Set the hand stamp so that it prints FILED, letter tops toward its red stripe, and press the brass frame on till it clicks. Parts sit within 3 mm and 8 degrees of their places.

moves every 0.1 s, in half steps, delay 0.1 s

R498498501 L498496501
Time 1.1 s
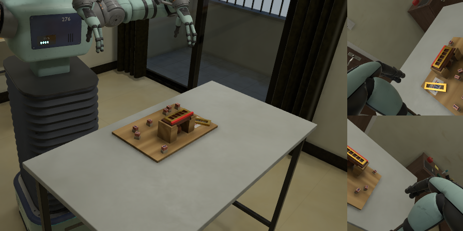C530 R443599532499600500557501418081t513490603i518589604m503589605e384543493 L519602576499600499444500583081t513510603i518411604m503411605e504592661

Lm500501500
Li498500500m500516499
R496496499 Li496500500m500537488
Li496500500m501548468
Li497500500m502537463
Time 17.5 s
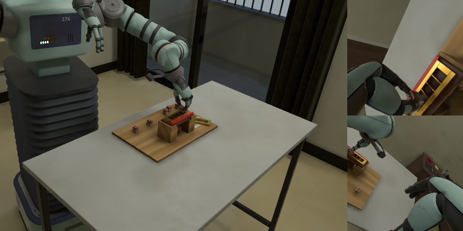C530 R443598532499600500557501418081t513490603i518589604m503589605e384543493 L521647524505593536425480562006t513474604i513450605m506462553e514616594

L498504501
L498504500
L497502497
L497498495
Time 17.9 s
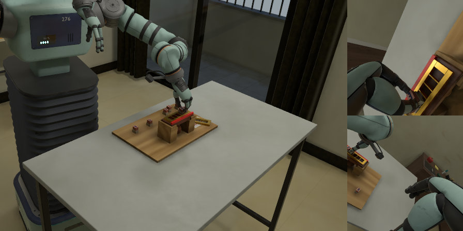C530 R443598532499600500557501418081t513490603i518589604m503589605e384543493 L522648523506593536426480564006t513474604i513450605m506462553e514618594

L497496495496500499500
L499498498492500500500
L499500504479500501500
L497502512467500502500
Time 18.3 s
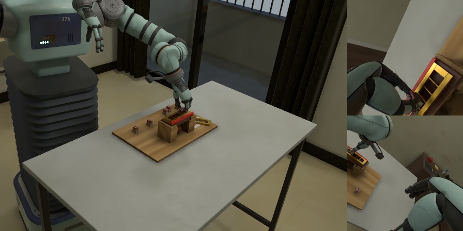C530 R443598532499600500557501418081t513490603i518589604m503589605e384543493 L522649522506596529426485565006t512474604i513450605m506462553e514619597

L499502514465500502500
L501502515465500502500
L499502512469500503500e491528553
L498502510477500501500
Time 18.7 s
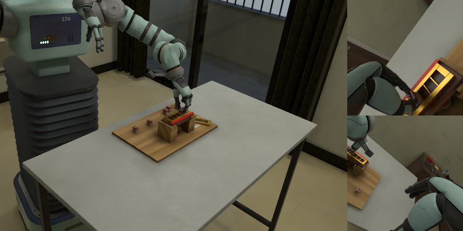C530 R443598532499600500557501418081t513490603i518589604m503589605e384543493 L522650524504600503426501567006t513474604i513450605m506462553e513625610

L497500505487500501500
hold
L498498501
hold
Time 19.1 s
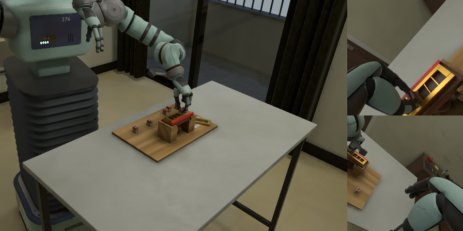C530 R443598532499600500557501418081t513490603i518589604m503589605e384543493 L522650525503600498426504567005t512474604i513450605m506462553e512626613

Lt501492498i501507498
Lt500497499i500502499
Lt500501500i500499500
Lt500502500i500499500
Lt500502500i500499500
Lt500503500i500498500
Lt500503500i500497500
Li500496500m500500501
